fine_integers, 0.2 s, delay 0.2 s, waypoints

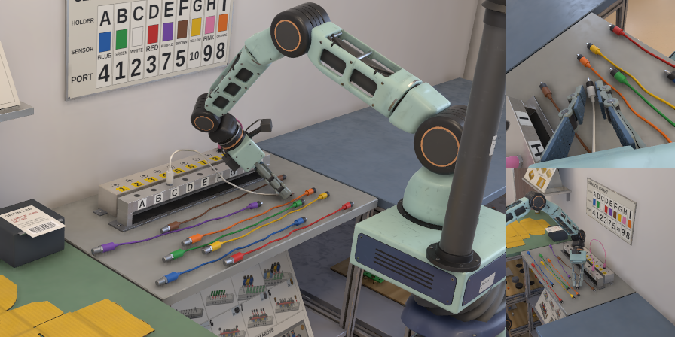R 523 -157 23, -33 -62 -71, -88 47 0, 22. Base. Camera -614 1305 855, 59 -70 -39, -74 -67 9
52296,-15657,2346,12470,-20770,5181,2166,0,0,0

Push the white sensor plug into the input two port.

52316,-15643,2304,12451,-20839,5183,62,-50,-15,-3
